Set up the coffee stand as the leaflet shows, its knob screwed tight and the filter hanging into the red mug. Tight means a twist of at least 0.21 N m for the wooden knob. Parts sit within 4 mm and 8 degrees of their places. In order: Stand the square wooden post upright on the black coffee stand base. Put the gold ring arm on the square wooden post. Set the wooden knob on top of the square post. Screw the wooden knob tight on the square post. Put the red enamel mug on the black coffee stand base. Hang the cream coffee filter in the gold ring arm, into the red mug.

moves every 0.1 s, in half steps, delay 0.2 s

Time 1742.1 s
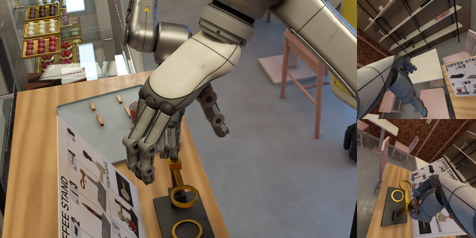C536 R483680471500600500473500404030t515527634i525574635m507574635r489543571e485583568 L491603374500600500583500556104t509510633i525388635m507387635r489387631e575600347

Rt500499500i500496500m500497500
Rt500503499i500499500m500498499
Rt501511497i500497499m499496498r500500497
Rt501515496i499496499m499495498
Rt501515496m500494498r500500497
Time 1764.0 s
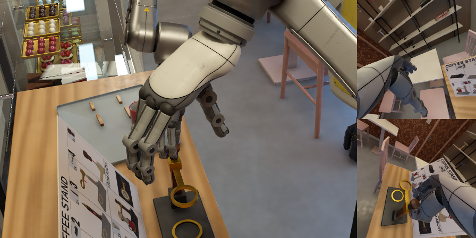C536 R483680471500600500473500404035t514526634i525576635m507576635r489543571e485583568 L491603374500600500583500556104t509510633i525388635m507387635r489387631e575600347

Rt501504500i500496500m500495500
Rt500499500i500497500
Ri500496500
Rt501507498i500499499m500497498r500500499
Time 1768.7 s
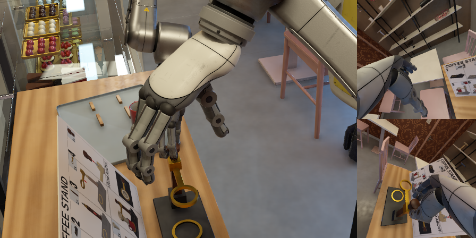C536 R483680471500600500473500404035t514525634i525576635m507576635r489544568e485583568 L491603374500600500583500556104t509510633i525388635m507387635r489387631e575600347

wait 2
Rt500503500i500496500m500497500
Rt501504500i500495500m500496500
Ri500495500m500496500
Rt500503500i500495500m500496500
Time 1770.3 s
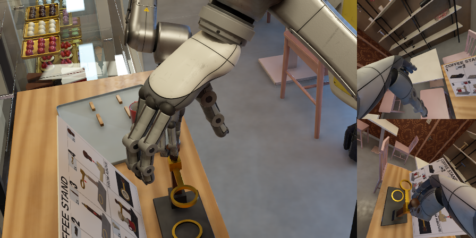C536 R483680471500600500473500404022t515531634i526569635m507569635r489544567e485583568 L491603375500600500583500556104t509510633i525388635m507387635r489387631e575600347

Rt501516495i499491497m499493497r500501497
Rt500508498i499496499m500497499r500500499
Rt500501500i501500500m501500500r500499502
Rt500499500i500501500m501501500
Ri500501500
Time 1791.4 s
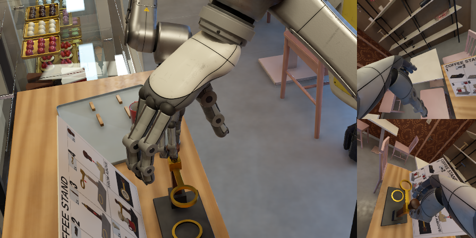C536 R483680471500600500473500404029t515528634i526573635m507573635r489543571e485583568 L491603374500600500583500556104t509510633i525388635m507387635r489387631e575600347

hold
Rt500507499i499497499m500497499r500500499
Rt501516496i499494498m499494497r500500497
Rt502522493i498490497m499491496
Rt502520493i499491497r500500497
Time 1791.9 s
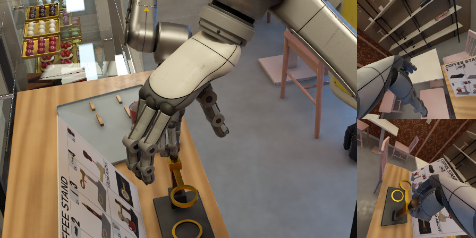C536 R483680471500600500473500404023t515530634i525569635m507570635r489543570e485583568 L491603374500600500583500556104t509510633i525388635m507387635r489387631e575600347

Rt502520494i499489497m500490497r500500497
Rt501516495i499491497m500492497r500500497
Rt500513497i499493498m500493498r500500497
Rt500512497m500494498r500501497
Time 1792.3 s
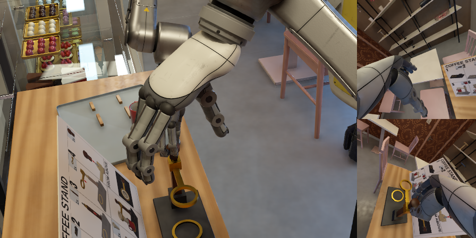C536 R483680471500600500473500404021t515531634i526568635m506569635r489543567e485583568 L491603375500600500583500556104t509510633i525388635m507387635r489387631e575600347

Rt500512497i499494499m500495498r500501497
Rt500506498i499497499m500497499r500500499
Rt500501500i500500499m499500500r500499502
Rt500500499i500501500m500501500
Rt500500499
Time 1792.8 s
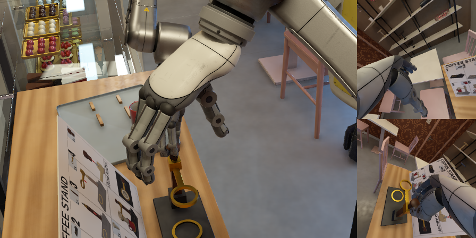C536 R483680471500600500473500404023t515530634i526569635m507569635r489544563e485583568 L491603374500600500583500556104t509510633i525388635m507387635r489387631e575600347

Rt500499500i500501500m500501500
Ri500501500m500501500
Rt499496501i500505500m500505500
Ri500505500m500505500r500500503
Ri500505500r500500505
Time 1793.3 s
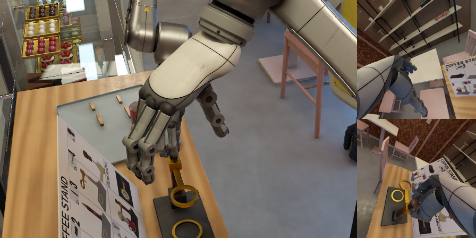C536 R483680471500600500473500404028t515528634i526571635m506572635r489543565e485583568 L491603374500600500583500556104t509510633i525388635m507387635r489387631e575600347

Rt500499500
Rr500500503
hold
Ri499500500
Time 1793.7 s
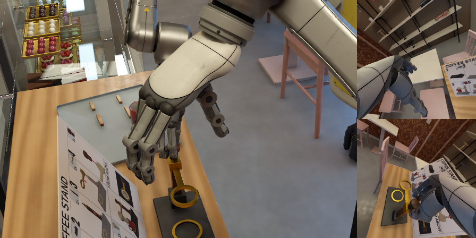C536 R483680471500600500473500404035t514525634i526576635m506576635r489543570e485583568 L491603374500600500583500556104t509510633i525388635m507387635r489387631e575600347

Rm501501500
Rt501504500i500497500m501497500r500500501
Rt501505500i500496500m500496500
Rt501505500i500496500m500495500
Rt501504500i500496500m500495500
Rt500499500i500496500
Rt500505499i500499500m500499500r500501499
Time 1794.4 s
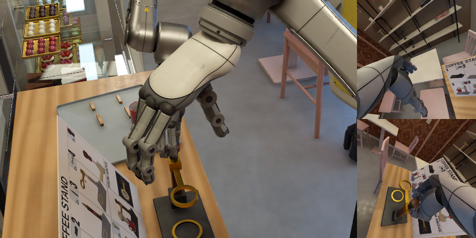C536 R483680471500600500473500404027t515529634i526572635m507572635r489543571e485583568 L491603375500600500583500556104t509510633i525388635m507387635r489387631e575600347

Rt501513497i499497499m499496498r500500497
Rt502521494i499493498m499493497
Rt501517495i499494498r500500497
Rt501515495i499493498m500493497r500500497
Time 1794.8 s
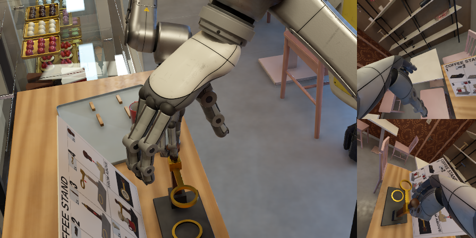C536 R483680471500600500473500404023t515531634i525570635m506570635r489543570e485583568 L491603374500600500583500556104t509510633i525388635m507387635r489387631e575600347

Rt501514496r500500497
Rt501514496r500500497
Rt501515496m500493498r500501497
Rt500508498i500497499m500497499r500500499
Rt500501500i500501500m499500500r500500502
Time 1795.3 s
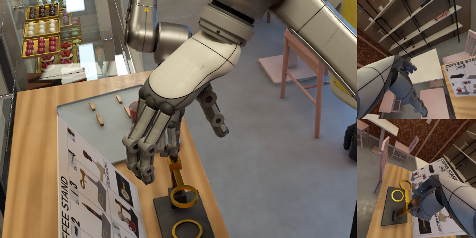C536 R483680471500600500473500404022t515532634i525570635m506570635r489543565e485583568 L491603374500600500583500556104t509510633i525388635m507387635r489387631e575600347

Rt500499500m500501500
Ri500501500
Rt500500499i500501500m501501500
Rt500500499i500502500m500502500
Rt500497500i500504500m500504500
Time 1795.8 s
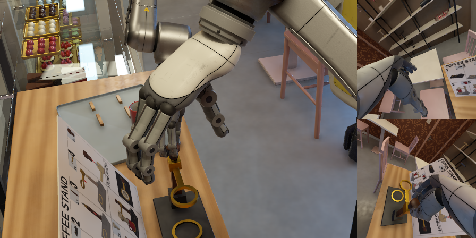C536 R483680471500600500473500404026t515529634i526571635m507572635r489544566e485583568 L491603374500600500583500556104t509510633i525388635m507387635r489387631e575600347

Rt499497500i500503500
hold
Rt500498500i500501500m500501500r500500502
Rm500501500r500500503
Ri500501500r500500504
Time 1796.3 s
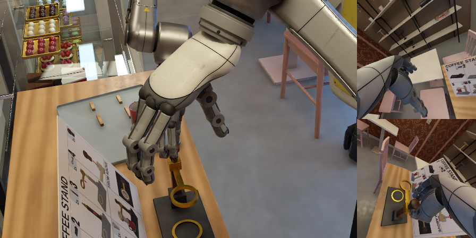C536 R483680471500600500473500404033t515526634i526575635m506575635r489544567e485583568 L491603374500600500583500556104t509510633i525388635m507387635r489387631e575600347

Rm500501500
hold
Rt500502500i500498500m500497500r500500501
Rt501504500i500497500m500496500
Rm500496500
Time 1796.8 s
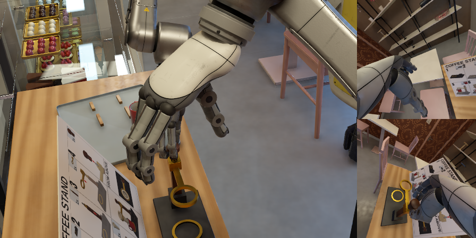C536 R483680471500600500473500404035t514525634i526576635m506576635r489544571e485583568 L491603374500600500583500556104t509510633i525388635m507387635r489387631e575600347

Ri500497500m500496500
Rt500503500i500497500m500496500
Ri500497500
Rt500501500i500501500m500499500
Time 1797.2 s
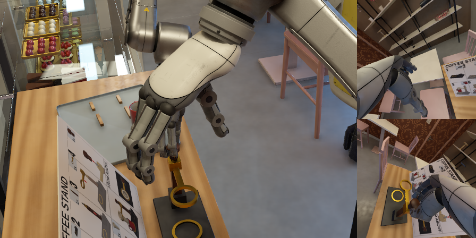C536 R483680471500600500473500404026t515529634i526571635m506571635r489543571e485583568 L491603375500600500583500556104t509510633i525388635m507387635r489387631e575600347

Rt500507498i499498499m500496498r500500498
Rt501514496i499495498m500493497r500500497
Rt501516496i499494499m500492497r500500497
Rt501516496i499494499m500492497r500500497
Rt501514496r500500497
Rt501514496r500500497
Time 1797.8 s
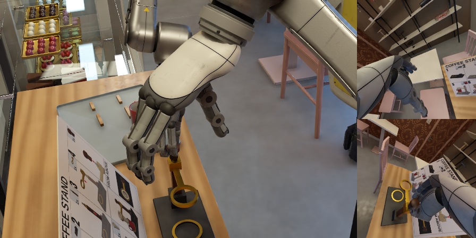C536 R483680471500600500473500404022t515531633i525570635m507570635r489544568e485583568 L491603375500600500583500556104t509510633i525388635m507387635r489387631e575600347

Rt501514496r500500497
Rt501514496r500501497
Rt500507498i500497499m500496498r500500499
Rt500500499i500499500m500499500r500500502
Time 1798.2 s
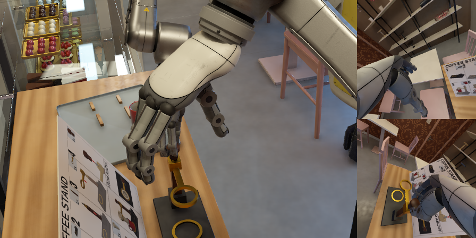C536 R483680471500600500473500404022t515531634i525570635m507570635r489544564e485583568 L491603375500600500583500556104t509510633i525388635m507387635r489387631e575600347

Rt500499500i500501500m500501500
hold
Rt500500501i500502500m500502500
Rt500499500i500502500
Rt500497500i500504500m500504500
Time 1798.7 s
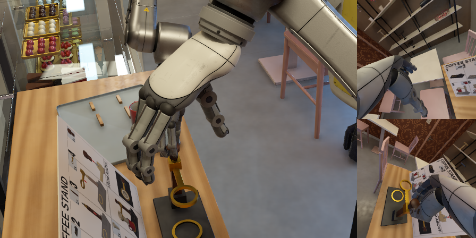C536 R483680471500600500473500404027t515529634i525572635m507572635r489544566e485583568 L491603374500600500583500556104t509510633i525388635m507387635r489387631e575600347

Ri500502500m500503500
Ri500502500m500503500r500500501
Rt500499500i500502500m500502500r500500503
Rt500499500r500500504
Rr500500504
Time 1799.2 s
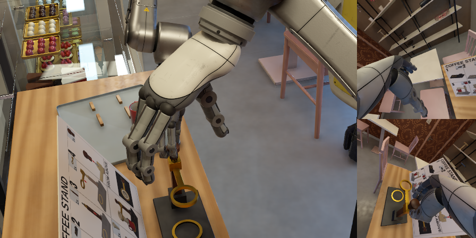C536 R483680471500600500473500404033t515526634i525575635m507575635r489544567e485583568 L491603374500600500583500556104t509510633i525388635m507387635r489387631e575600347

hold
hold
Rt500503500i500499500m500497500
Rt501504500i500497500m500495500
hold
